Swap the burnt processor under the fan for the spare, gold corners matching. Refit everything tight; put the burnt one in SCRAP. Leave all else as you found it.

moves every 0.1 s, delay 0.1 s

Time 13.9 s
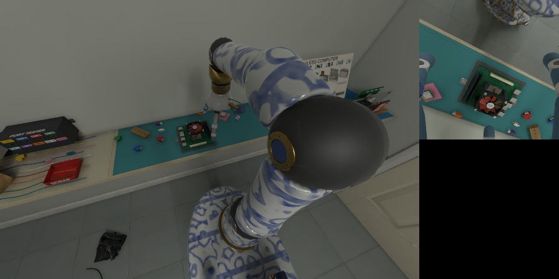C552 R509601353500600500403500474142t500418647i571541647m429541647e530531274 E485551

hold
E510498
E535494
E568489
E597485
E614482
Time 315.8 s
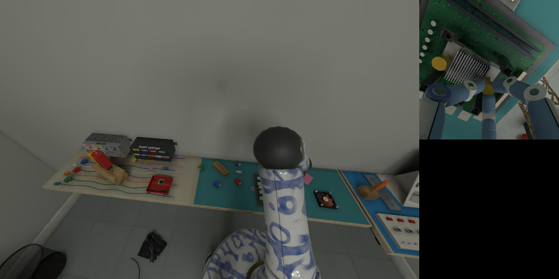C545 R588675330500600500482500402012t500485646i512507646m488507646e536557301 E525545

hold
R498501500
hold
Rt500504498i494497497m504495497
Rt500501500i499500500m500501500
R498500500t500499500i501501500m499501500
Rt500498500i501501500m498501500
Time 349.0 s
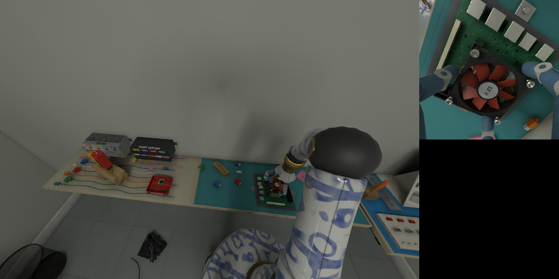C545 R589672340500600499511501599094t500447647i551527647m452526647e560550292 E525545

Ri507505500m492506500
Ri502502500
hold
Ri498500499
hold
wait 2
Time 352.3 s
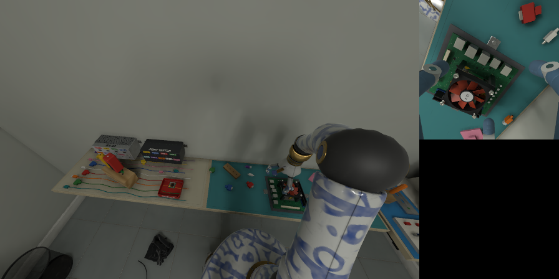C545 R589658340500600500511501599112t500436646i555532646m444532647e557545285 E525545

B492546500
B492547500
B492547501
B492546501
B493545500
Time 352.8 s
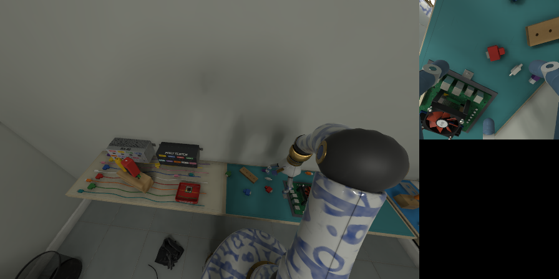C545 R589658340500600499511501599112t500436646i555532646m444532647e558545284 E525545

B493543500
B493539500
B494535500
B495530500
B496525501
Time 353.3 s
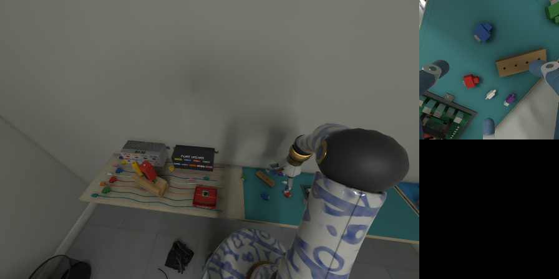C545 R589658340500600499511501599112t500436646i555532646m444532647e558545285 E525545

B497520501
B498514500
B499507500
hold
hold
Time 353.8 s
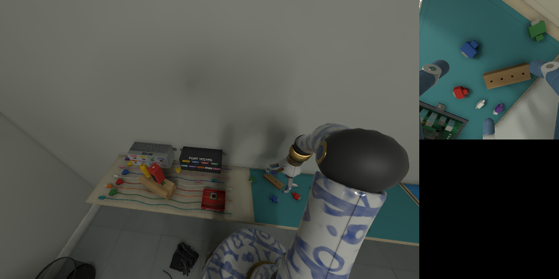C545 R589658339500600499511501599112t500436646i555532646m444532647e558545284 E525545

hold
hold
R484501498501492502500m501500500
R466502495503482504500
R452502493505475506500
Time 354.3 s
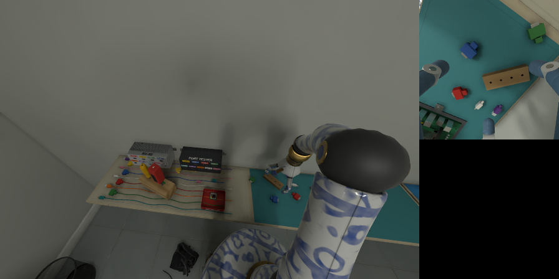C545 R587659339499600500506500600112t500436646i555532646m444532647e557544283 E525545

R444502493506471507500t500501500
R439503492508468507500
R437503492509467507500
R438503492510468507500
R438503492510468506500
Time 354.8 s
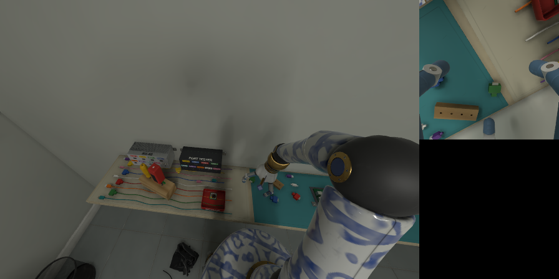C545 R552660335484598509449484584111t500437646i555532646m445532647e554539274 E525545

R438503492512468506500
R437503492513468505500
R438503492514469504500
R437503492515470504500
R437504492516470504500
